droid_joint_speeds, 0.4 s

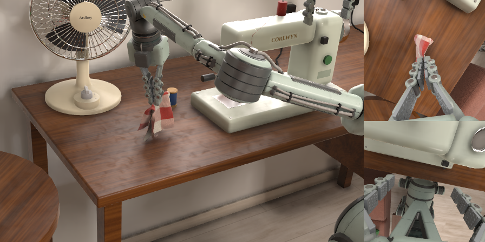R joints 133 11 -99 79 -49 98 -113, 480 39 1030, 0 0 -100, 0 -100 0, 116. L joints -39 114 40 73 120 -89 -51, 545 503 880, 8 -20 -98, -77 -64 7, 2. Torso joints 223. Camera -593 1158 1533, 74 -48 -48, -52 -85 5

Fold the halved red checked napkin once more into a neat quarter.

[0.00, 0.00, 0.00, 0.00, 0.00, 0.00, 0.00, 0.00, 0.00, -0.09, -0.09, 0.06, 0.63, -0.12, 1.38, 1.00, 0.000]
